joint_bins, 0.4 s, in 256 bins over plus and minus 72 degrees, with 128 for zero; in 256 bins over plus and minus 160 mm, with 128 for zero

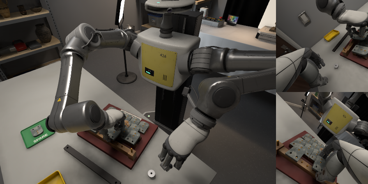R joints 116 14 -123 55 -16 98 33, 550 82 73, 2 0 -100, -99 -13 -2, 53, tips 13 16 134, 26 85 136, 7 85 136, -11 44 66. L joints 128 101 -122 139 77 -51 54, 527 330 127, 0 0 -100, -97 23 0, 35, tips 14 -25 134, 25 -76 135, 7 -77 135, -11 -43 71. Torso joints 557. Base. Camera 771 408 589, -58 -50 -64, -63 78 -4

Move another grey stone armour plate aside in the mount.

128 128 128 128 128 129 128 95 128 128 128 128 128 128 128 128 128 128 128 128 128 128 128 128 128 128 128 88 128 128 128 128 128 128 128 128 128 128 128 128 128 128 128 128
